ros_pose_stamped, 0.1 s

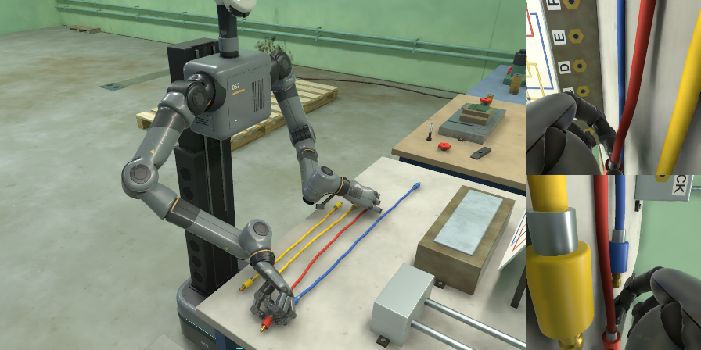R 552 -473 10, 16 -79 -59, 99 15 7, 14, tips 17 25 108, 26 67 109, 6 44 75, -13 40 67. L 551 134 25, 16 80 -58, -99 14 -7, 4, tips 17 -30 108, 25 -58 109, 6 -45 63, -14 -43 56. Base. Camera 974 -1032 795, -54 70 -48, 80 60 -2
right_pose: {position: {x: 0.5521, y: -0.4733, z: 0.0102}, orientation: {x: 0.594, y: 0.664, z: -0.271, w: 0.365}}
right_gripper: {position: 0.0135}
right_thumb: {thumb_x: 0.0174, thumb_y: 0.0252, thumb_z: 0.1078}
right_index: {index_x: 0.0258, index_y: 0.0668, index_z: 0.1092}
right_middle: {middle_x: 0.0056, middle_y: 0.0435, middle_z: 0.0747}
right_ring: {ring_x: -0.0131, ring_y: 0.0399, ring_z: 0.0667}
left_pose: {position: {x: 0.5507, y: 0.1336, z: 0.0250}, orientation: {x: -0.593, y: 0.661, z: 0.277, w: 0.367}}
left_gripper: {position: 0.0043}
left_thumb: {thumb_x: 0.0171, thumb_y: -0.0305, thumb_z: 0.1079}
left_index: {index_x: 0.0249, index_y: -0.0580, index_z: 0.1095}
left_middle: {middle_x: 0.0056, middle_y: -0.0447, middle_z: 0.0634}
left_ring: {ring_x: -0.0136, ring_y: -0.0427, ring_z: 0.0562}
base: {forward: 0.0000, left: 0.0000, turn_left: 0.000}

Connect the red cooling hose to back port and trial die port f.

right_pose: {position: {x: 0.5523, y: -0.4734, z: 0.0060}, orientation: {x: 0.594, y: 0.664, z: -0.270, w: 0.365}}
right_gripper: {position: 0.0082}
right_thumb: {thumb_x: 0.0174, thumb_y: 0.0292, thumb_z: 0.1078}
right_index: {index_x: 0.0258, index_y: 0.0618, index_z: 0.1092}
right_middle: {middle_x: 0.0056, middle_y: 0.0435, middle_z: 0.0746}
right_ring: {ring_x: -0.0132, ring_y: 0.0397, ring_z: 0.0663}
left_pose: {position: {x: 0.5505, y: 0.1337, z: 0.0251}, orientation: {x: -0.593, y: 0.661, z: 0.277, w: 0.367}}
left_gripper: {position: 0.0000}
left_thumb: {thumb_x: 0.0199, thumb_y: -0.0430, thumb_z: 0.1023}
left_index: {index_x: 0.0239, index_y: -0.0459, index_z: 0.1014}
left_middle: {middle_x: 0.0056, middle_y: -0.0446, middle_z: 0.0635}
left_ring: {ring_x: -0.0136, ring_y: -0.0426, ring_z: 0.0562}
